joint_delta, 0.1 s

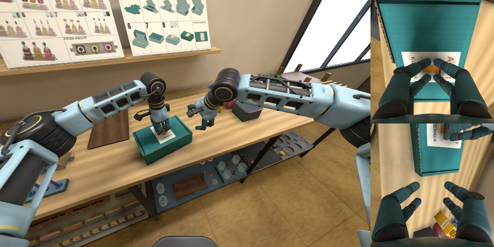R joints 106 37 -96 104 87 -66 35, 531 -51 147, 38 27 -88, 73 50 47, 45, tips 19 -31 131, 19 31 131, -19 31 131, -19 -31 131. L joints 87 27 -80 83 -95 98 88, 528 107 90, 3 1 -100, 84 55 3, 4, tips 18 10 131, 19 -10 131, -19 -10 131, -19 10 132. Torso joints 569. Base. Head 0 43. Camera 136 -1 494, 73 0 -68, 0 -100 0

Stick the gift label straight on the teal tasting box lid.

R496498508414560450401499t500500500i500500500m500500500r500500500 L492500497499498493499499t500500499i500500500m500500500r500500499 B500500500
